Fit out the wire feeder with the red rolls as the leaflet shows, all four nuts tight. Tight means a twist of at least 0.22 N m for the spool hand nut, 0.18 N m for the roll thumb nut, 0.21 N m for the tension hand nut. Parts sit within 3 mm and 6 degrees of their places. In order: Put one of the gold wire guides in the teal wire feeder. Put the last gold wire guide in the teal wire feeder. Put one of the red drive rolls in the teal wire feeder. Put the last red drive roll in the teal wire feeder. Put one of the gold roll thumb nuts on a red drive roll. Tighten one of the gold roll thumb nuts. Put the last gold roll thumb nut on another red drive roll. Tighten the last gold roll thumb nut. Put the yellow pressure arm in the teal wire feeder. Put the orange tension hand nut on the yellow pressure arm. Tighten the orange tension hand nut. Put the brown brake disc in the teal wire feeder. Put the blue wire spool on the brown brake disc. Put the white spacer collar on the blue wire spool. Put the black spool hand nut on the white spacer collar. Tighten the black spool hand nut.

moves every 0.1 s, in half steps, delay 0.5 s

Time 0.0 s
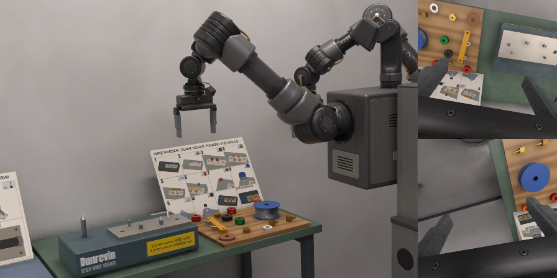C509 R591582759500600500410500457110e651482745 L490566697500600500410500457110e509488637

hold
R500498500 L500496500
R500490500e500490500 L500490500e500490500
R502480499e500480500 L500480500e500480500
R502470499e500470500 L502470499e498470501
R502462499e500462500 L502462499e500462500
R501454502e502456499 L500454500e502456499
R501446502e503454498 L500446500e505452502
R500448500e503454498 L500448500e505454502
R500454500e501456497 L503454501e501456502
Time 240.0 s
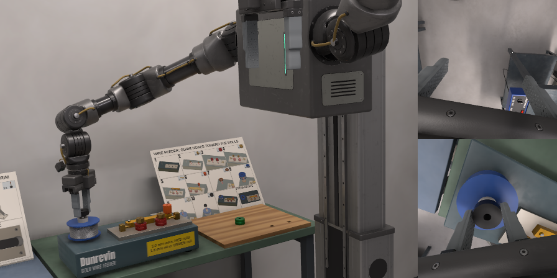C509 R400617664500600500557500582039e445528698 L525504464500600500541500409110e586426482

R501500502500614500500e497498499
R501500502500612500500
R501500502500614500500e496498497
R501500502500614500500
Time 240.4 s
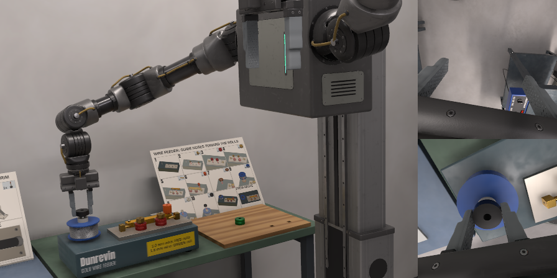C509 R400617664500600500597500524039e445528698 L525504464500600500541500409110e586426482

R501500502500614500500e497496499
R501500502500614500500
R501500502500616500500e500500500
R501500502500614500500
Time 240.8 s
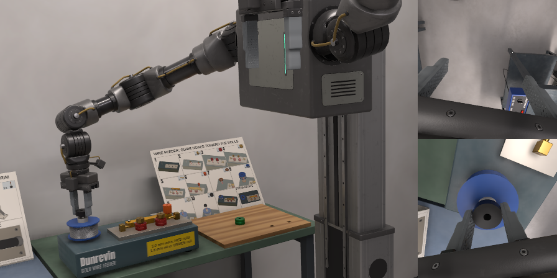C509 R400618664500600500583500445039e445528698 L525504464500600500541500409110e586426482

R501500502500606500500
R501500502500568500500
R501500502500526500500
hold
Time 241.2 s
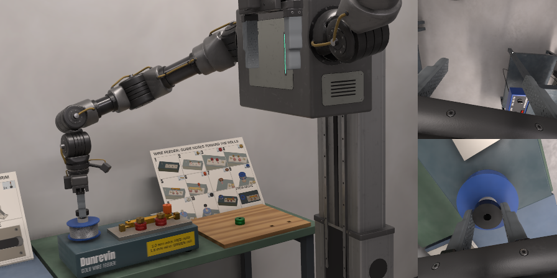C509 R400618664500600500516500401039e445528698 L525504464500600500541500409110e586426482

R501500502500500500500
hold
R501500502500500500510
R501500502500498500507
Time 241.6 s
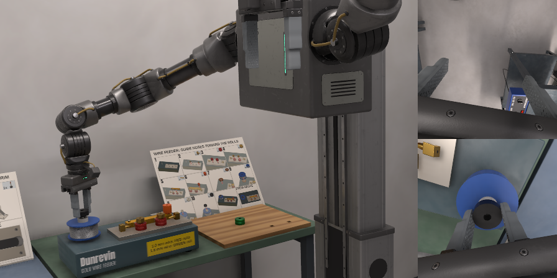C509 R400618664500600500448500414039e446530698 L525504464500600500541500409110e586426482

hold
hold
R499500498500474500500
R499500498500430500500
R499500498500398500500e492480502
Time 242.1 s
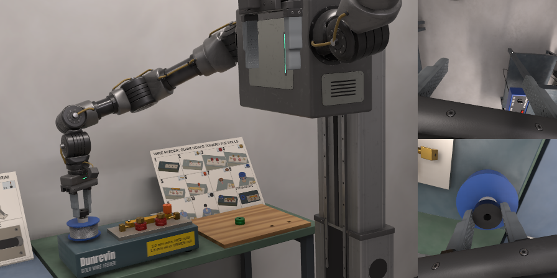C509 R400618664500600500446500416039e446530698 L525504464500600500541500409110e586426482

R500498500500384500500
R500498500500382500500
R501500502500384500500
R500500500500384500500
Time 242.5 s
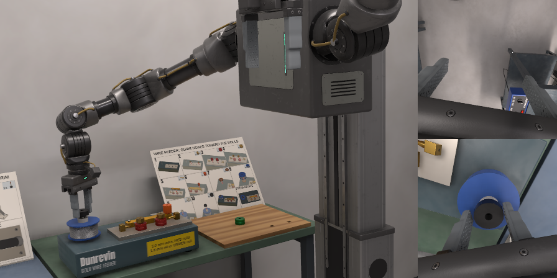C509 R400618664500600500466500406046e446530697 L525504464500600500541500409110e586426482

R500500500500384500500
R499498498500382500500
R502500499500382500500e488476495
R500500500500384500500
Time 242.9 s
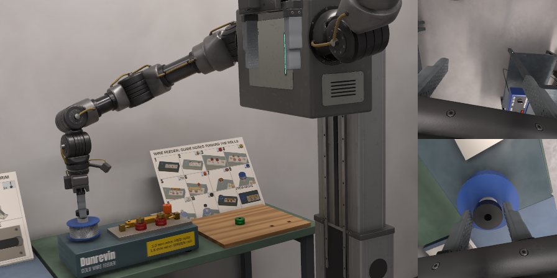C509 R400618664500600500539500408046e444526698 L525504464500600500541500409110e586426482

R501500502500384500500
R502500499500384500500
R500498500500384500500
R500498500500384500500
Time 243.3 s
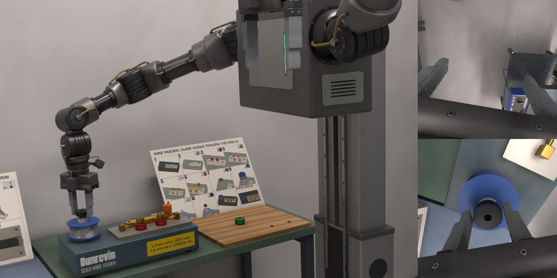C509 R400618664500600500595500468046e443523698 L525504464500600500541500409110e586426482

R500500500500384500500
R500500500500384500500
R500500500500384500500e493474492
R500498500498384501500
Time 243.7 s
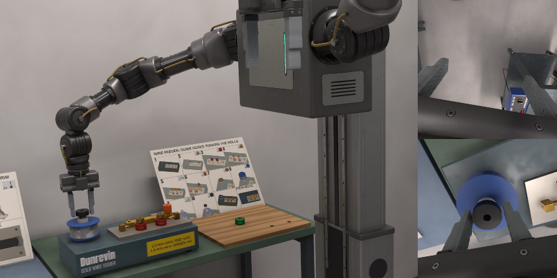C509 R400618664500600500587500550046e441519697 L525504464500600500541500409110e586426482

R500500500498382501500
R501500502500384500500
R500500500500384500500
R500500500500384500500
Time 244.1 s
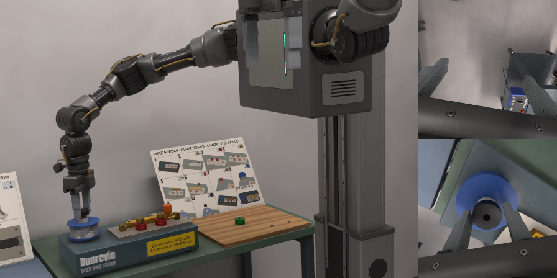C509 R400618664500600500521500598046e440515696 L525504464500600500541500409110e586426482

R500500500500384500500
R500498500500384500500e498494497
R500498500500382500500e501500502
R501500502500410500460e503504505
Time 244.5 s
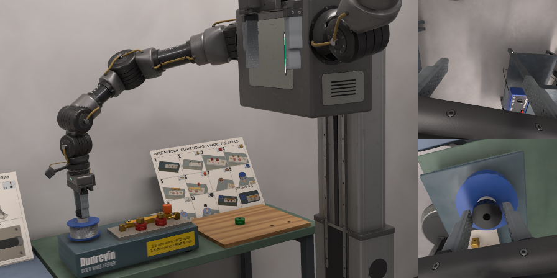C509 R400618664500600500432500573046e438509693 L525504464500600500541500409110e586426482

R500500500500454500460
R500500500500486500460
R500500500500500500490
R500500500500526500490
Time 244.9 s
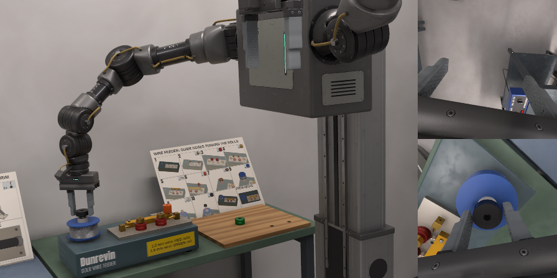C509 R400618664500600500400500508046e437507692 L525504464500600500541500409110e586426482

R500500500500570500490
R500500500500604500500
R500500500500618500500
R500500500500618500500
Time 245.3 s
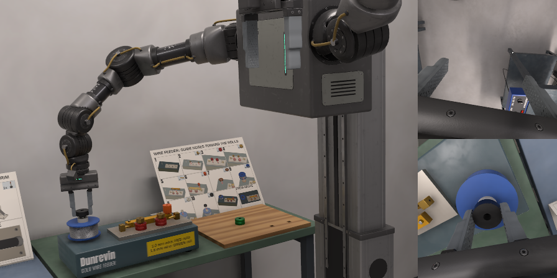C509 R399618664500600500403500477038e437508692 L525504464500600500541500409110e586426482

R500500500500618500500
R500500500500616500500
R500500500500616500500
R500500500500616500500
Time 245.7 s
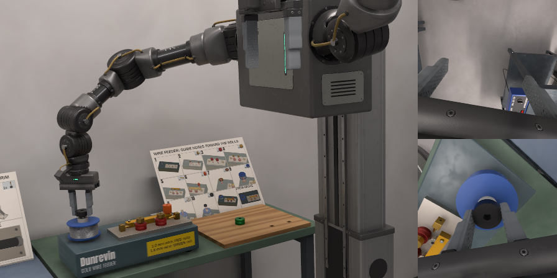C509 R400618664500600500405500530038e438510694 L525504464500600500541500409110e586426482

R498500501500618500500
R498500501500616500500
R498500501500616500500
R499500503500616500500
